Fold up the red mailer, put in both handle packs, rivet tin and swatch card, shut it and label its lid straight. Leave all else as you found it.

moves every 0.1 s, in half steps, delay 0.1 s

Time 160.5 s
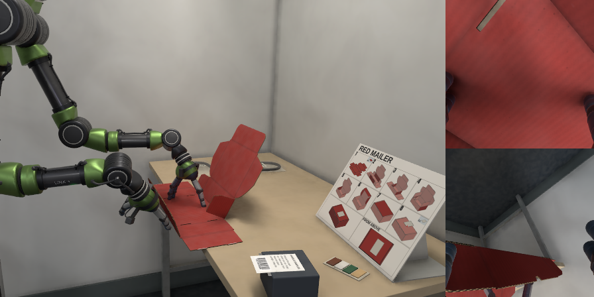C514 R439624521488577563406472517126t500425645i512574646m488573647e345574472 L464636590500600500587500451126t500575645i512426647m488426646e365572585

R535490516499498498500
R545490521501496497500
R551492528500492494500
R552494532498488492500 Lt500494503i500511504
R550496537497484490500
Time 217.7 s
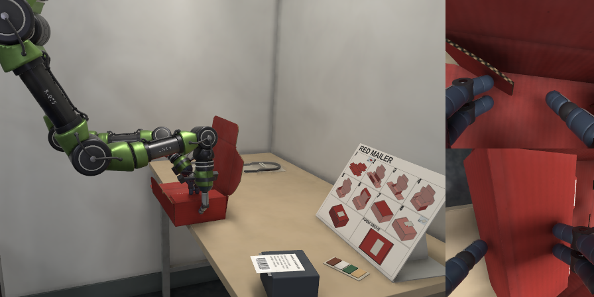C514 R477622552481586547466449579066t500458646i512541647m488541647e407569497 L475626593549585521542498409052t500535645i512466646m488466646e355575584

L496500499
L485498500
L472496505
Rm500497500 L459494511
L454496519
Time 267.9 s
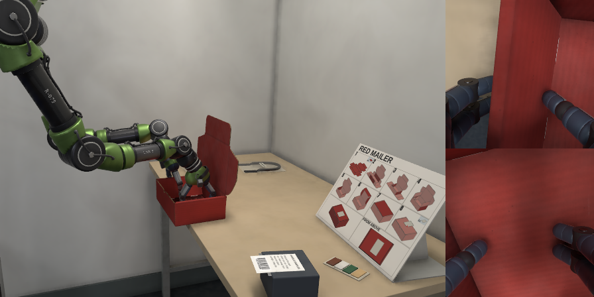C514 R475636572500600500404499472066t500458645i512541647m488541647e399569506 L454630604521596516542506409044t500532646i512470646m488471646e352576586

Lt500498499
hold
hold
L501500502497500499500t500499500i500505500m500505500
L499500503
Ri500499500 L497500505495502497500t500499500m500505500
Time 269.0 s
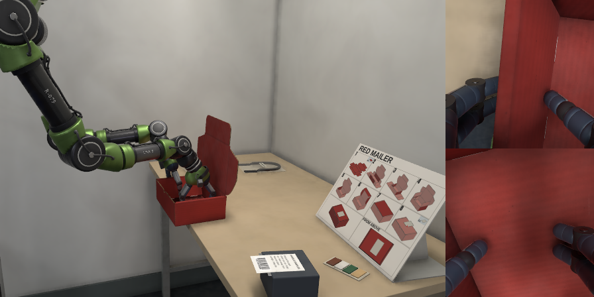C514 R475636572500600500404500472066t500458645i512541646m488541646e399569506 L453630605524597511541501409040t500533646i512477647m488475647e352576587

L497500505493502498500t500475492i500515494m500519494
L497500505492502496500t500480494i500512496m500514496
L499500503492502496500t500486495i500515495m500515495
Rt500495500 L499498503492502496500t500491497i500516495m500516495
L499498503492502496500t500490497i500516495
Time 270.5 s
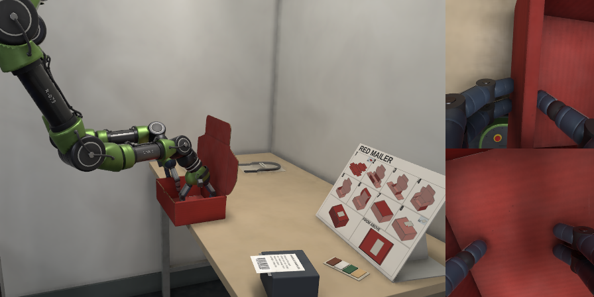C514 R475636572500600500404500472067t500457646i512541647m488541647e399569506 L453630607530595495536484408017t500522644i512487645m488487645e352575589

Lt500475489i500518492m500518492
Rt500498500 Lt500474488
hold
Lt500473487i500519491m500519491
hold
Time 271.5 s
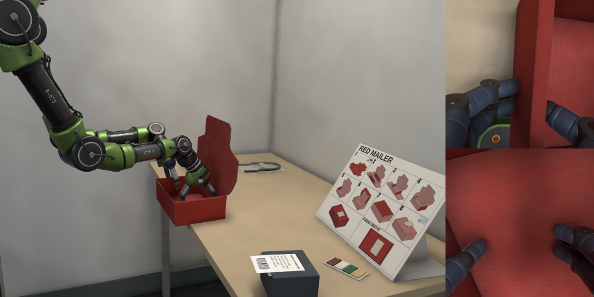C514 R475636572499600500404499472067t500457645i512542646m488541646e399569506 L452631608531595494536482408004t500512642i512491644m488491644e351575590

hold
Rt500499500
hold
L501502496503502501500
Rt500499501i500496501m500500501 L501508496508502504500
L501514496510500505500
L501518496512500505500
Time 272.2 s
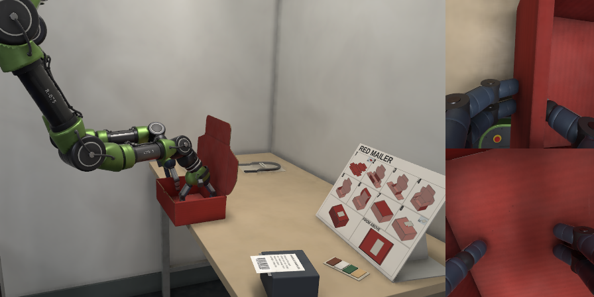C514 R475636572499600500404499472067t500457645i512541646m488541646e399569506 L452631608530595495536484408004t500513642i512492644m488492644e352575590

Rt500500501 L501522497513500506500
L501522496513500506500
Rt500501500 L499520498511500509500
Rm500502501 L499518496511500507500t500478488i500518491m500518491
R497526497t500502500i500498501 L499520498508500506500
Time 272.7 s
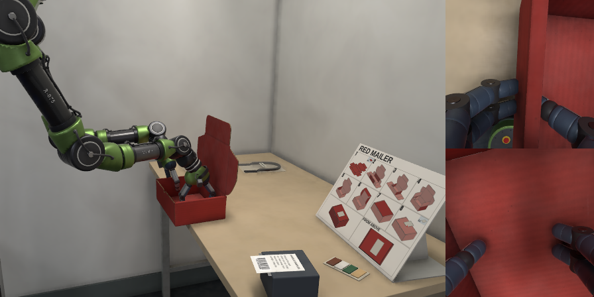C514 R475636572500600500404500472067t500456646i512540647m488540647e399569506 L452631608527596504536493407003t500513642i512492643m488492644e352575589

Rt500502500
Rt500502500m500502501
R494526496
Rt500502500
hold
Rt500503500
L499518498
Rm500502501
Ri500498500
hold
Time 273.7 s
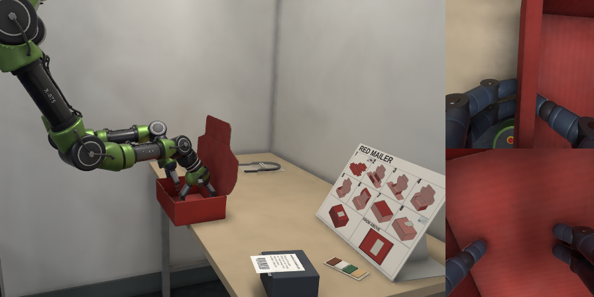C514 R475636572500600500404499472067t500457645i512541646m488541647e399569506 L452631608526596507536497407003t500512641i512491644m488492644e352575588

hold
R494504494t500503500i500497500
R493480492 L499516498
R493446492t500504500 L497514499
R496408495t500501500i500501500 L497512499
R494386494t500499500i500502500m500499499 L497510497
R493384492t500498500
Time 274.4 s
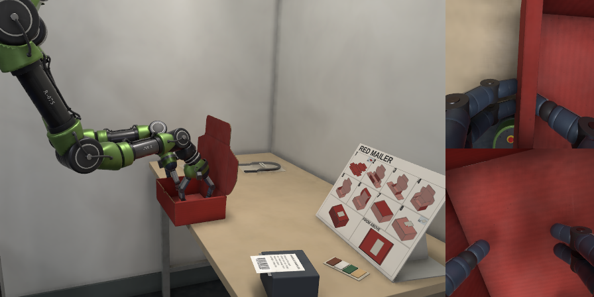C514 R474624571500600500404500472064t500460646i512540647m488542648e397570504 L452631608525596507536497407003t500512641i512491644m488492644e352576588

R493402492t500498500 L497508497
R496424495
R497456497
R497478499
hold
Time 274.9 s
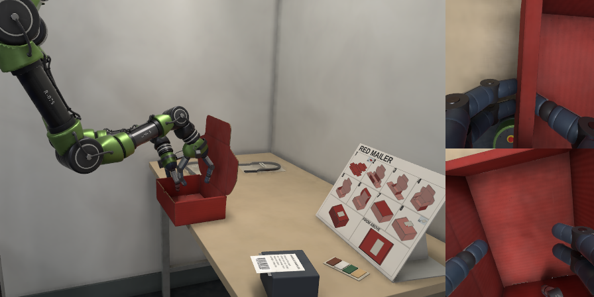C514 R474609570500600500404500472065t500458645i512540647m488541647e397570504 L452631608525596507536497407003t500512641i512491644m488492644e352576588

L497508497
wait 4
R499502498
hold
hold
hold
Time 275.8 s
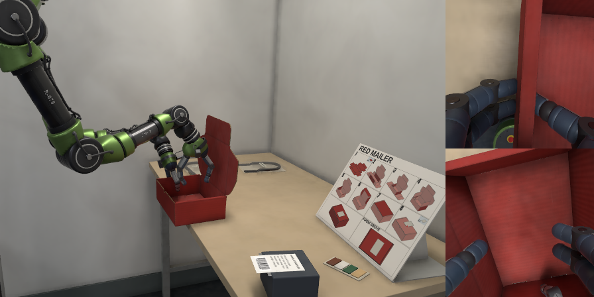C514 R473609570500600500404500472065t500458645i512540647m488541647e397570505 L452631608525596507536497407003t500512641i512491644m488492644e351576588

R503490482503508497500 L502508499
R505480463504518494500 L507508502
R510466438508528491500 L516508505501502502500
R512458420507536489500 L521508508
R514456412509542489500 L526508510
R511460408509544489500 L526508510498502501500
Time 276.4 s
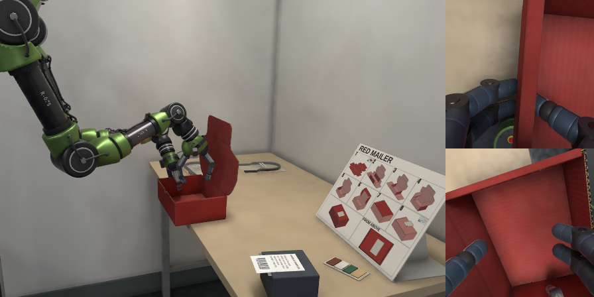C514 R475605562504600503401504485065t500458645i512540647m488541647e395572500 L454631608525597507536498407003t500512641i512492644m488492644e354575589

R511466410509544489500 L527508512
R510472413509544489500 L527508512500502500500
R510476413511544490500 L527508512500502500500
R508480413513544494500 L527508512
R505480412515544493500 L526508510
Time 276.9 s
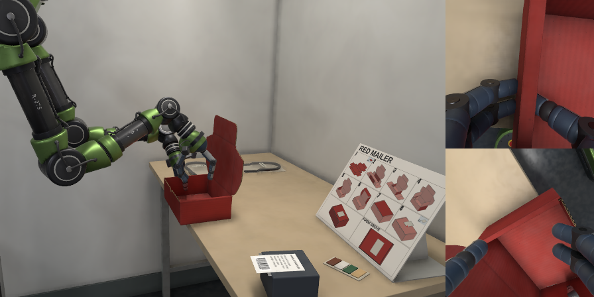C514 R477598544514599508402512517065t500458645i512540647m488541647e389575492 L460631611525597507534497406003t500512641i512492644m488492644e360573592

R506482414513546494500 L526508510500502500500
R504484415513546494500 L526508510
R503486417513544496500 L527508512
R501488418515544495500 L527508512501502502500
R502490420515544493500 L527508512
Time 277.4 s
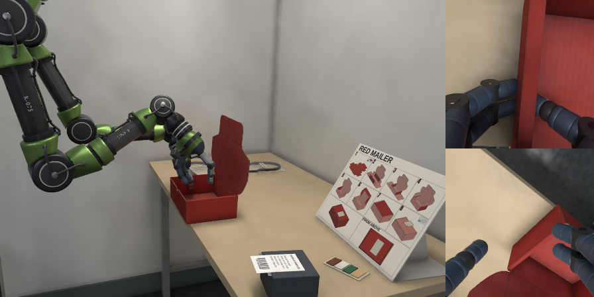C514 R479594526521597512414513549065t500458645i512540647m488541647e385577486 L466631613525597506533497406003t500512641i512492644m488492644e366570594

R502492422513544494500 L527510512
R501494426513544494500 L525510511500502500500
R501496439511538496500 L520510510
R500498454508528498500 L515510508
R500498473504516499500
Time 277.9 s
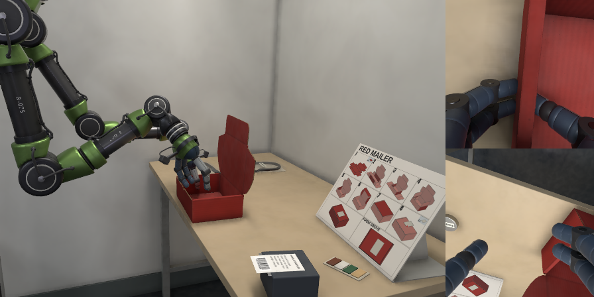C514 R479592510529594515433509574065t500458645i512540647m488541647e380577482 L472631615525597506532498405003t500512641i512492644m488492644e373567597

hold
hold
hold
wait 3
R499500503
hold
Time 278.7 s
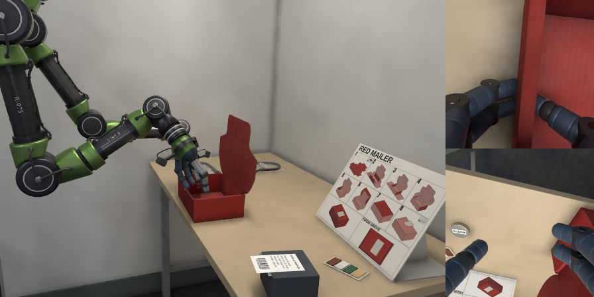C514 R480592507531594514439508578065t500458645i512540647m488541647e380578481 L473631616525597506531498405003t500512641i512492644m488492644e374566597

hold
R501498502
hold
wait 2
L500500500500500500500
hold
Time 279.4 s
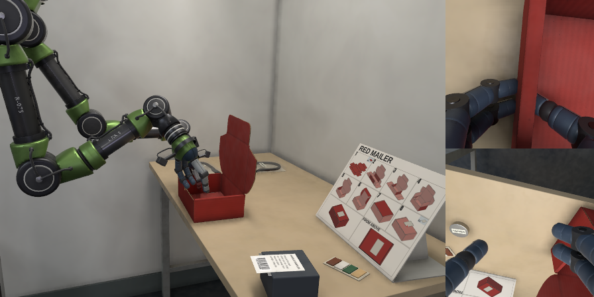C514 R480592507531594514439508578065t500458645i512540647m488541647e380578481 L473631616525597506531498405003t500512641i512492644m488492644e374566597

hold
hold
Lt500480489i500519491m500520490
hold
Lt500483492i500515494m500516493
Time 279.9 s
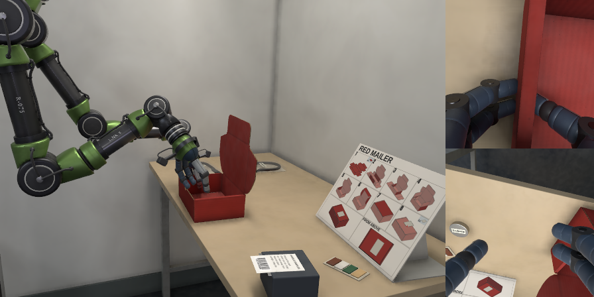C514 R480592507531594514439508578065t500458645i512540647m488541647e380578481 L474631616525597506531498405003t500512641i512492644m488492644e374566597

Lt500493498i500506498m500506498
Lt500501500i500499500m500499500
Lt500502500i500498500m500498500
Lt500503500i500497500m500497500
Lt500503500i500496500m500496500
Lt500515502i500484501m500484501
Lt500521503i500479502m500479502
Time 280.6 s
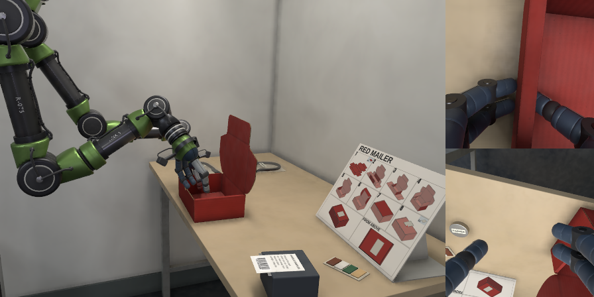C514 R480592507531594514439508578065t500458645i512540647m488541647e380578481 L473631616525597506531498405011t500516642i512488645m488488645e374566597

Lt500516503
Li500489501m500489501
hold
Lt500501500i500497500
hold
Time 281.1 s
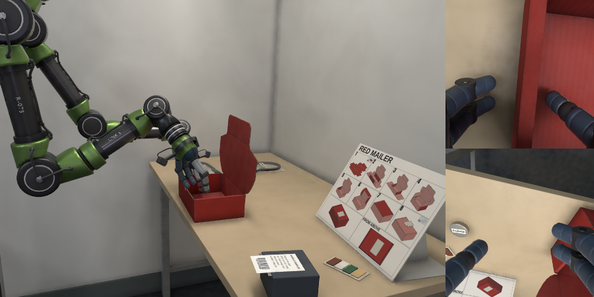C514 R480592507531594514439508578065t500458645i512540647m488541647e380578481 L473631616525597506531498405050t500535645i512467647m488467647e374566597

Lm500499500
hold
hold
hold
hold
L496496499
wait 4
R497498499 L497496499
R497488499e500488500 L497488499e505486503
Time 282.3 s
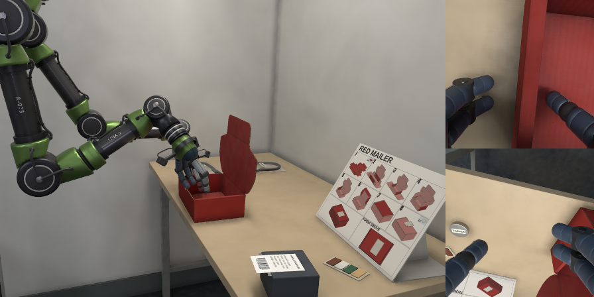C514 R480592507531594514439508578065t500458645i512540647m488541647e380578481 L473631616525597506531498405052t500535645i512466647m488466647e374566597

R497474499e500474500 L497474499e505472503
R497456499e500458500 L498456501e505454503
R497444499e503448501 L498442501e505446503
R498430501e508444504 L497430499e503442501
R498432501e507442502 L497432499e503442501
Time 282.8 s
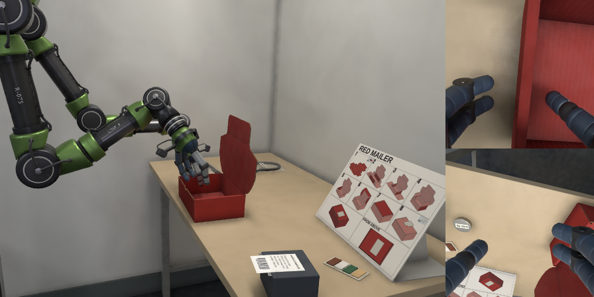C514 R480583507531594514439508578065t500458645i512540647m488541647e380570481 L473622616525597506531498405052t500535645i512466647m488466647e373559597

R498434501e505442503 L499434498e504442501
R497442499e503444501 L500440500e505442503
R499444498e503446501 L500442500e505442503
R499446498e503446501 L497444499e505444503
R497446499e502446499 L497446499e505444503
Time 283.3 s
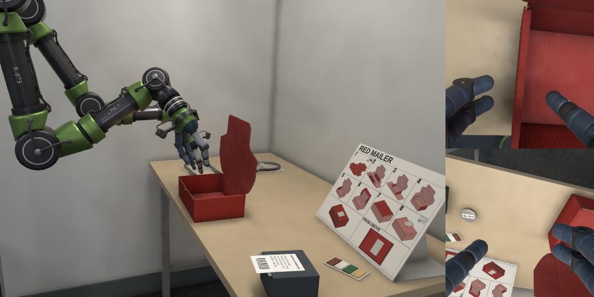C514 R480571507531594514439508578065t500458645i512540647m488541647e381558481 L473610616525597506531498405052t500535645i512466647m488466647e374547597

R498446501e503446501 L497446499e504444501
R498446501e500446500 L497446499e505444503
R498446501e503446501 L497444499e505442503
R497446499e500444500 L497446499e505442503
R497454499e497444499 L497454499e505440503
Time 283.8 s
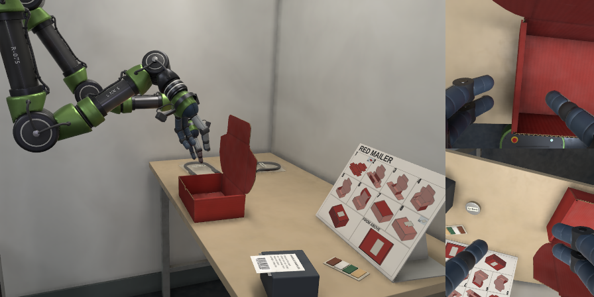C514 R480560507531594514439508578065t500458645i512540647m488541647e380547481 L473599616525597506531498405052t500535645i512466647m488466647e373536597

R497468499e497456499 L498468501e505452503
hold
hold
L497496499498500501500
hold
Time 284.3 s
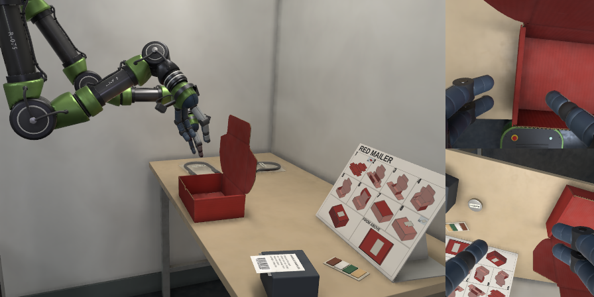C514 R480556507531594514439508578065t500458645i512540647m488541647e380541481 L473595616525597506531498405052t500535645i512466647m488466647e374530597

hold
L497498499
L496498499t500503500i500498500m500497500
R494498487504506499500 L487498504504504499500t500511500i500489500m500489500
R491498473508512498500 L473498513510512497500t500519500i500481500m500481500
R485500454514520498500 L453498524515522493500t500524500i500475500m500475500
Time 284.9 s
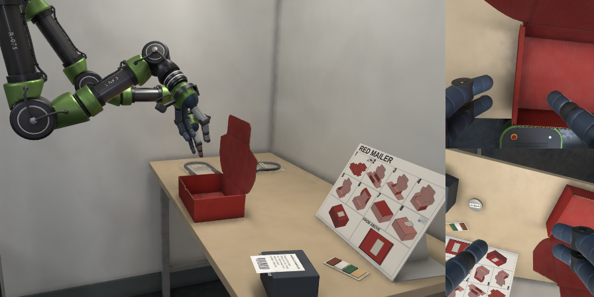C514 R480556507531594514439508579065t500458645i512540647m488541647e380541481 L473595616525597505531497405058t500539645i512463647m488463647e373530597

R480502439520526498500 L435498532520530489500t500526500i500475500m500473500
R477504430522532497500 L422498533522534489500t500522500i500481500m500478499
R476504426524534496500 L417498535524536488500i500487500m500486499
R476502426524534496500 L417498535526538490500i500492499
R478504425524534496500 L414498534526538490500t500502500
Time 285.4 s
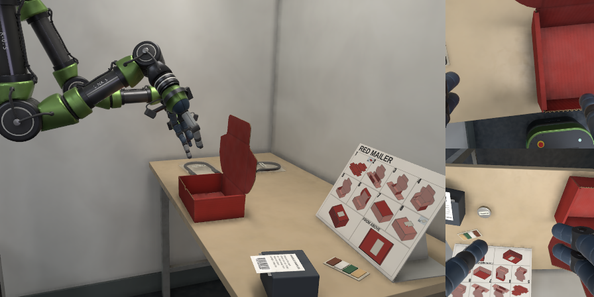C514 R476557494537591521457497590065t500458645i512540647m488541647e371542477 L459595623535593513509510401126t500574646i512429647m488427646e359537594

R477504423522534497500 L414498532526538490500
R477504423522536497500 L412500528524538490500i500499500
R476504424522534497500 L412502526523538493500
R476502426524534496500 L411504522520540498500
R476504426524534496500 L409506519520540502500
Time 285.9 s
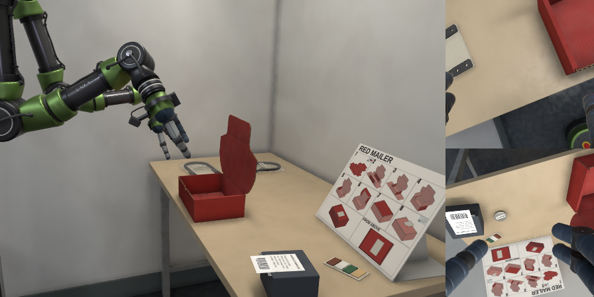C514 R472558479545585526479481596065t500458645i512540647m488541647e363541477 L441595630546587518483528405126t500575646i512426646m488426646e345540589

R476502426524536496500 L409510517519540507500
R476506424522534497500 L406514515517542507500
R476504424522534497500 L406518515518542509500
R476504424522534497500 L404522514518542509500
R476504424524536496500 L402526510518542509500
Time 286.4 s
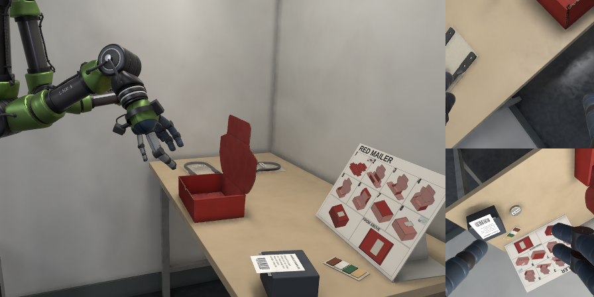C514 R467559463554579529502465594065t500458645i512540647m488541647e359541479 L423597633548587515455538419126t500575646i512426646m488426646e336542584

R476506426525534498500 L401530506518542509500
R478506425525534498500 L401532505519542507500
R478506425522534497500 L398536501519542507500
R478504425522534497500 L397538499518540509500
R479504435518530498500 L409532498515534508500
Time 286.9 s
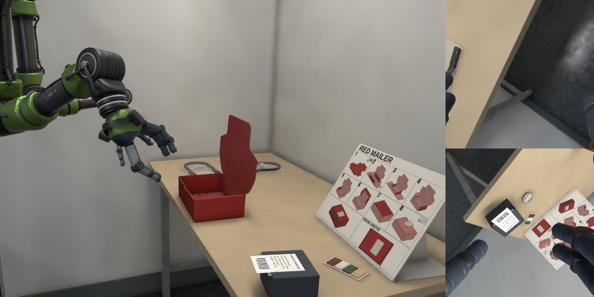C514 R464560449561574528521450584065t500458645i512540647m488541647e360541482 L404603635548587512434544439126t500575646i512426646m488426646e329542578

R482502449516524499500 L428526498513528506500
R488502468 L455516498508518504500
R493500485504508499500
hold
hold
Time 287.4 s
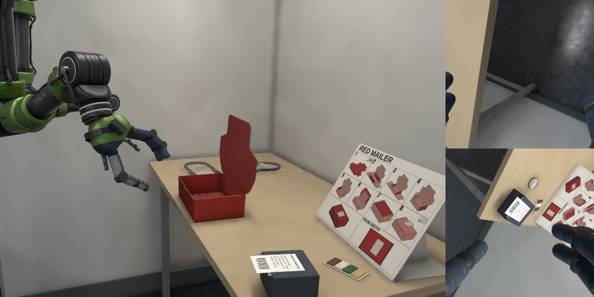C514 R461560439566570526533442574065t500458645i512540647m488541647e362541483 L391608634546588509422545456126t500575646i512426646m488426646e324541571

R498498501500500500500 L498500501
hold
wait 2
R497500497
hold
hold
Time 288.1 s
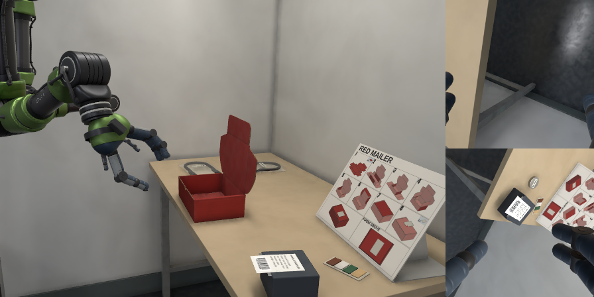C514 R461560439567570525533442574065t500458645i512540647m488541647e362541483 L391608634546588510422545456126t500575646i512426646m488426646e324541571

hold
hold
B503501500
B510504500
B520507500
B529511500
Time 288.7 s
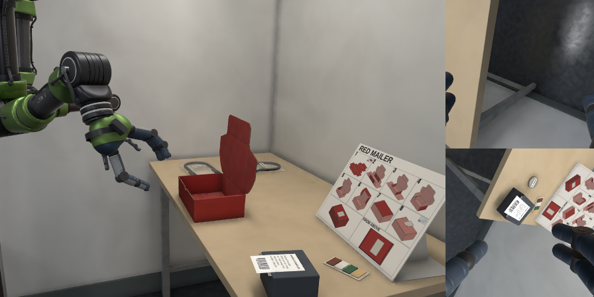C514 R462560440567570526533441574065t500458645i512540647m488541647e363541484 L392608636546588510422546456126t500575646i512426646m488426646e325541572

B537514500
B544517501
B550519501
R501498502 B555521501
B559522500
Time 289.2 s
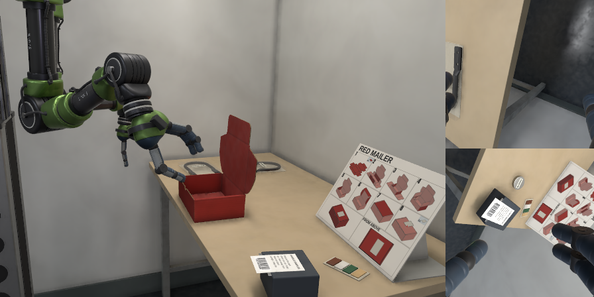C514 R480560456567570526533442574065t500458645i512540647m488541647e379541498 L410608652546588510422545456126t500575646i512426646m488426646e341541586

B562523500
B563524500
B563524501
B562524501
B560523501
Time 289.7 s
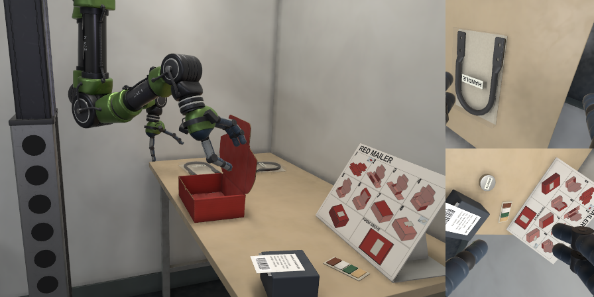C514 R507560480566570526533442574065t500458645i512540647m488541647e405541521 L436609675546588510422545456126t500575646i512426646m488426646e367541609

B556521500
B551519500
L497498497502500499500 B545517500
B538515501
B530511501
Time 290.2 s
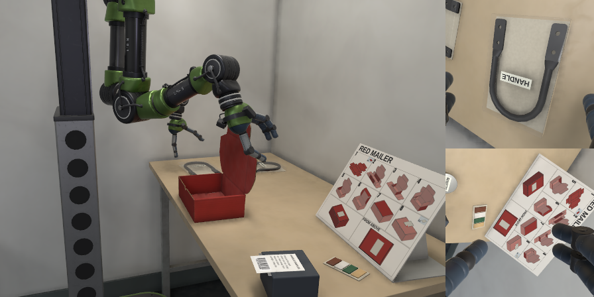C514 R528560499566570526533442574065t500458645i512540647m488541647e428541541 L458609695546588510422545456126t500575646i512426646m488426646e389541629

B521508500
B512505500
hold
L494496496
hold
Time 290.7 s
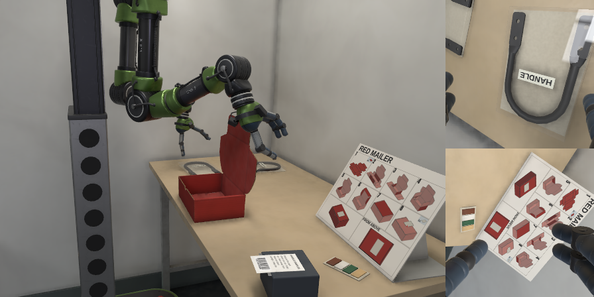C514 R534560505566570526533442574065t500458645i512540647m488541647e435541548 L463609700546588510423545456126t500575646i512426646m488426646e397541636

hold
hold
hold
hold
hold
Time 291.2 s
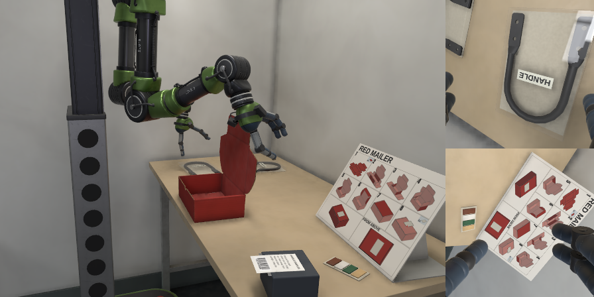C514 R534560505566570526533442574065t500458645i512540647m488541647e435541548 L463609700546588510423545456126t500575646i512426646m488426646e397541636

L497498499
hold
hold
hold
hold
